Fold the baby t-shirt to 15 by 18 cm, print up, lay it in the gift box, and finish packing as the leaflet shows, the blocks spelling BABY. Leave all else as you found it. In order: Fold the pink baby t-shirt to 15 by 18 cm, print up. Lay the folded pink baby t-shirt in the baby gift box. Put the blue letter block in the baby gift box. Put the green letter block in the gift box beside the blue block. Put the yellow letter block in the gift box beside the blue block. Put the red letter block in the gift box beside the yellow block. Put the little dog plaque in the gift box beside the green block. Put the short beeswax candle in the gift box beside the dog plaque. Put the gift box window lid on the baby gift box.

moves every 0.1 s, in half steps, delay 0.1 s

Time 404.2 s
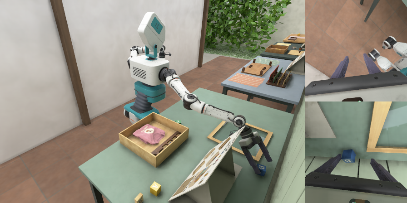C529 R645695416540574446580500559112e556637497 L522669718500600499514499401060e450609736

hold
hold
R500500500500500500492
hold
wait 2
R500500500500500500492
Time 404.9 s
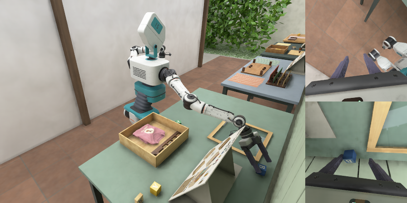C529 R645695416540574446580500559104e556637497 L522669718500600499514499401060e450609736

hold
hold
hold
R500500500500500500492
hold
hold
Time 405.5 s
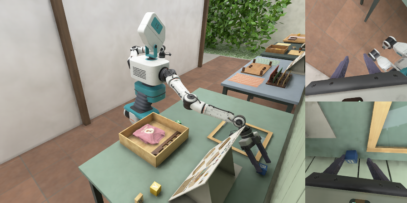C529 R645695416540574446580500559088e556637497 L522669718500600499514499401060e450609736

hold
R500500500502500501492
hold
hold
hold
R500500500498500499492
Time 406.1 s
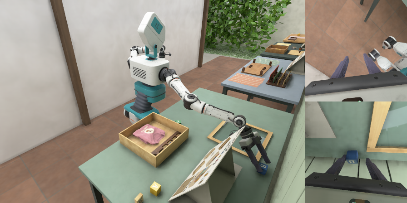C529 R644695416540574446580499559080e556637497 L522669718500600499514499401060e450609736

hold
hold
hold
R500500500500500500492
hold
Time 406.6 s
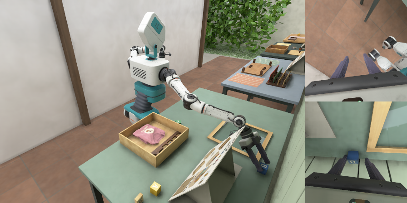C529 R645695416540574446580500559064e556637497 L522669718500600499514499401060e450609736

hold
hold
R500500500502500501492
hold
hold
hold
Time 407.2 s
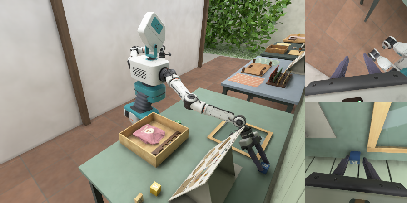C529 R645695416540574446580499559056e556637497 L522669718500600499514499401060e450609736

R500500500498500499492
hold
hold
hold
R500500500502500501492
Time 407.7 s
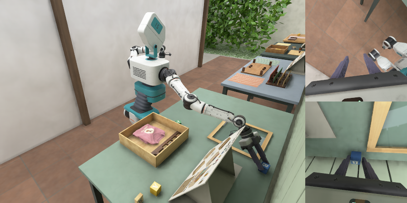C529 R645695416540574446580500559048e556637497 L522669718500600499514499401060e450609736

hold
hold
hold
R500500500498500499490
R500500500498500499490
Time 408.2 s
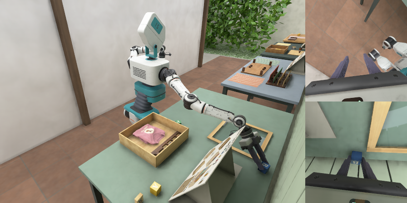C529 R645695416540574446580499559039e556637497 L522669718500600499514499401060e450609736

R500500500500500500490
hold
R500500500
hold
hold
R501486504500506500500
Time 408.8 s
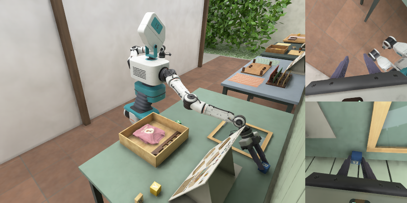C529 R645695416540574446580500559039e556637497 L522669718500600499514499401060e450609736

R502472515500512500500
R507462535500512500500
R511458553500508500500e481492493
R513458566
R515460574
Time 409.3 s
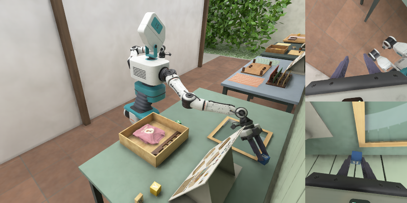C529 R647685427536574443585499553039e552633495 L522669718500600499514499401060e450609736

R513464576502498501500
R511470575502496501500
R514476580502492501500e490500497
R514478587502490501500e492502498
R512480594502488501500e492500498
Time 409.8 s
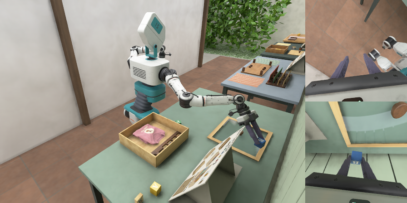C529 R651677449539574445582499557039e548632494 L522669718500600499514499401060e450609736

R510484600500486500500e494500498
R511486598500488500500
R511490592501488502500
R512490588501486502500e512502503
R512490586502486501500
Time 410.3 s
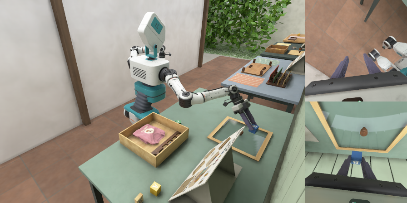C529 R653673476545574450575500567039e548632494 L522669718500600499514499401060e450609736

R512490586502488501500
R512488588500488500500
R512488586500488500500
R513490584502488501500e527496507
R512490586502486501500e532500511
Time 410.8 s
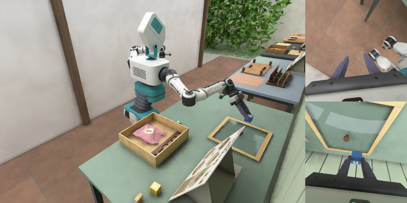C529 R657669500551574456566499575039e555630495 L522669718500600499514499401060e450609736

R510490587500486500500e532496511
R505492588500488500500e538494514
R501492587500488500500
R496490586500488500500
R492490577500488500500
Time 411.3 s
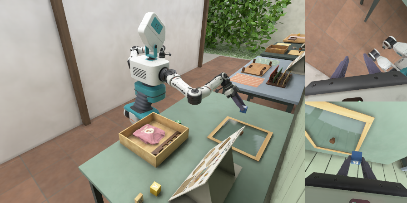C529 R658667524556574462557499582039e564628499 L522669718500600499514499401060e450610736

R496494547
R498500514501498502500
hold
hold
hold
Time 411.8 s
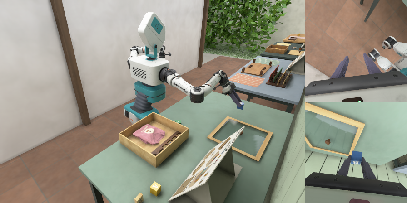C529 R657666530557574464554499584039e566627500 L522669718500600499514499401060e450610736

hold
R493498535501496498500
R482498574501490498500
R475498586498488499500
R469498583499490502500
R466500580499490502500
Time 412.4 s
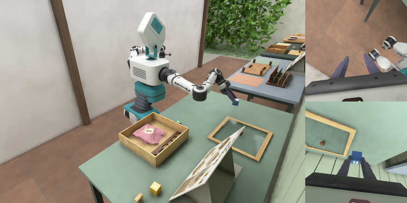C529 R652666548560574469547499588039e573624503 L522669718500600499514499401060e450610736

R466502580500488500500
R464504581502488501500
R464502581501490502500
R464502581499490502500
R464502581500490500500
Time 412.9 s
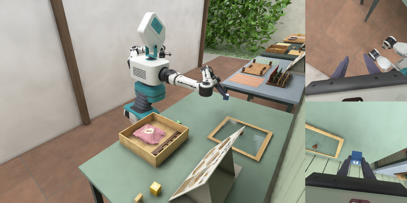C529 R641666571563574475538499593039e585621513 L522669718500600499514499401060e450610736

R462502579500490500500
R462502579500488500500e547478558 Le500500500
R464500579500488500500
R467496578500490500500
R464500581499490502500
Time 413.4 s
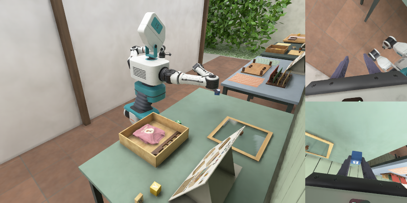C529 R631666593565573481528499596039e599616531 L522669718500600499514499401060e450609736

R463500583501488502500
R461502583502488501500e530472583
R460502580500488500500e522454589
R460498578500488500500e511440590
R460496578499490502500e503436590
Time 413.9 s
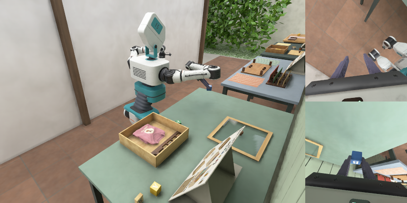C529 R620666616567573489517500599039e607606556 L522669718500600499514499401060e450610736

R462498579501490502500e490432591
R464500581502488501500e484444589
R464500581500488500500e485466585
R462500579500488500500e478466581
R470498564502490501500e477470562
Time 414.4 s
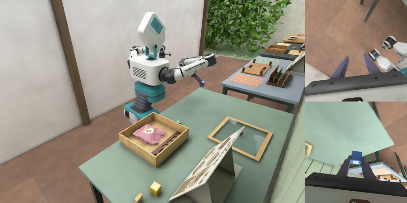C529 R610666638568573495507500600039e602592581 L522669718500600499514499401060e450610736

R480498544502494501500
R490500522
hold
hold
hold
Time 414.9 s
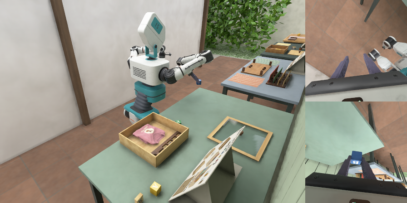C529 R607666644568574498505499600039e601590587 L522669718500600499514499401060e450610736

hold
B499500501
B499500510
B500500524
R499500504 B500500533
B500500528
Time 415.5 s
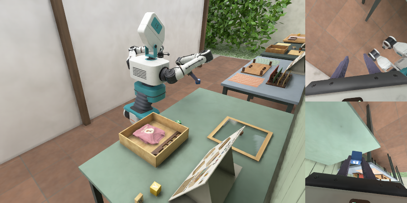C529 R604666652568574502498499600039e601590594 L514669720500600499520499402060e442610733

R500498500500498500500 L498500499
R501500496 L501500498 B495500501
B487500498
R499498498 B478500499
B469500500
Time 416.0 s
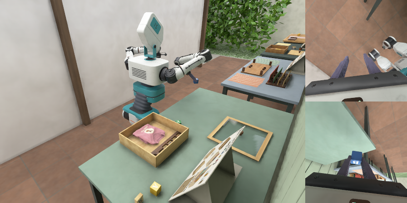C529 R600666651567574504495499600039e598590592 L508669717500600499522499402060e435610729

B461500500
B455500500
B449500500
B443500500
B439500500
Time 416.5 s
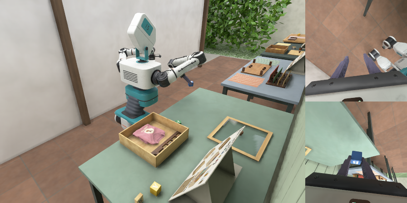C529 R581666632567574504495499600039e580590573 L490669698500600499522499402060e417610709

B436500500
B434500500
B433500500
B433500500
B434500500
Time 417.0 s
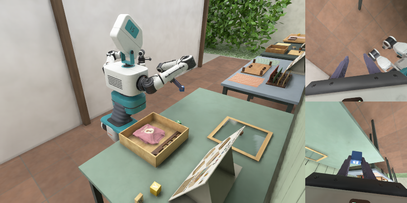C529 R556666605568574504495499600039e555590546 L465669671500600499522499402060e392610682

B436500500
B439500499
B444500499
B450500500
B456500500
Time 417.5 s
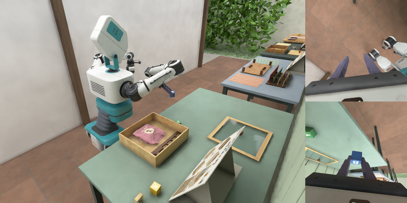C529 R533666580568574504495499600039e532590522 L442669647500600499522499402060e369610659

B463500500
B470500500
B479500500
B487500500
B495500499
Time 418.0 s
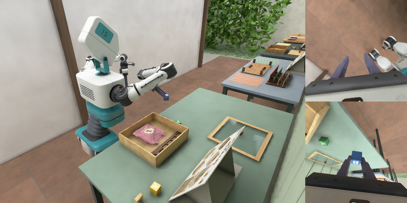C529 R523666570568574504495499600039e522590511 L432669636500600499522499402060e359610648

B500500493
L502500501 B501500483
B500500472
B500500461
R501500498500502500500 B500500451
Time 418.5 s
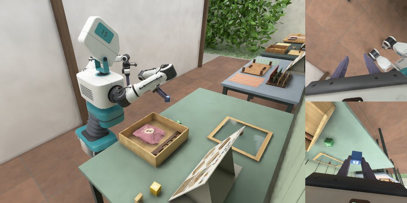C529 R527666557568574497506499600039e521590501 L444669632500600499512499401060e370610651

L502500501 B499500443
R501500498 L502500499 B499500436
B500500430
B500500427
B500500425
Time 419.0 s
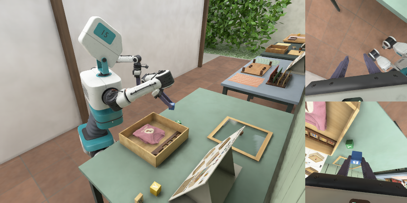C529 R532666526565574480530499595039e512590472 L469669619500600499488499401060e404610655

B500500424
B500500425
B500500429
B500500434
B500500440
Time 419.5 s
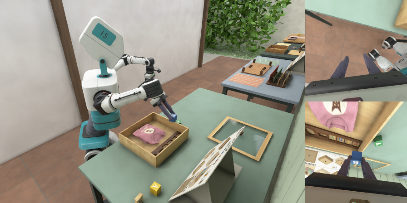C529 R529666490557574463555499583039e494590443 L494669596500600499461499408060e441610649

B500500448
B500500457
B500500467
L499500502 B500500477
R501500502 B500500489
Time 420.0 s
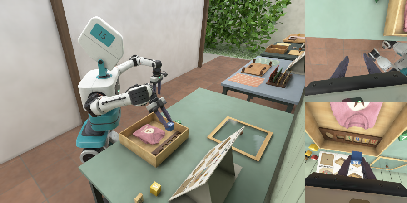C529 R522666470550574455567499574039e481590430 L504669581500600499447499415060e461610641

L499500502
hold
hold
R500500500
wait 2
R500508500
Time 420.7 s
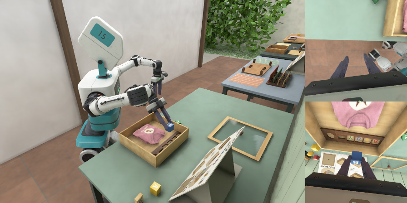C529 R522666470550574455568499573039e480590430 L504669581500600499447499415060e461610641

R502518499
R504530499
R504536501500498500500
R504538499
R505538497500498500500
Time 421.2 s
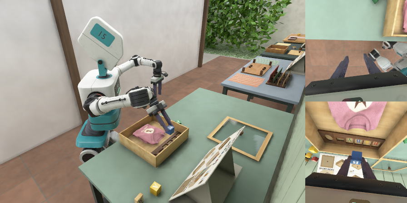C529 R523673470550574455567500574039e483595431 L504669581500600499447499415060e461610641

R504536499
R502536499
R504538499500498500500
R504536501
R504530501
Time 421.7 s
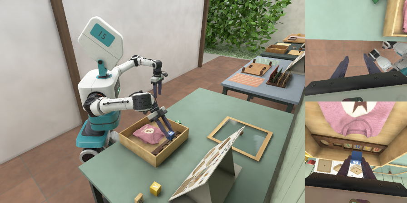C529 R524684470551574455566500575039e485601432 L504669581500600499447499415060e461610641

R504520499
R501510498
hold
hold
R500500500
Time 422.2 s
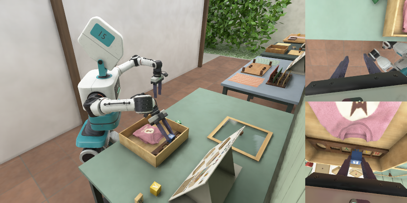C529 R525688470551574456566499575039e486602433 L504669581500600499447499415060e461610641

R502502499
R503504497
R503506497
R501506498
R501506498
R501506498
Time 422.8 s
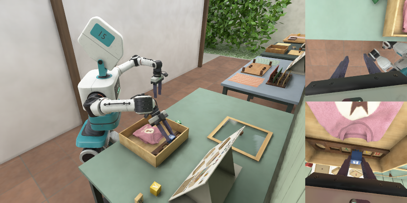C529 R526689469551574455566500575039e486603432 L504669581500600499447499415060e461610641

R500508500
R500508500
R500506500
R502506501
R502506501
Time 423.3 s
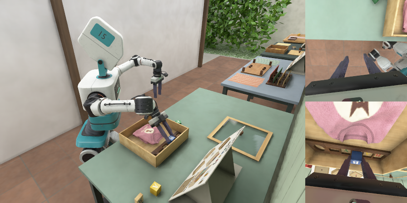C529 R526691469551574455566500575039e487604432 L504669581500600499447499415060e461610641

R500506500
R500506500
R500508500
R500508500
R500506500
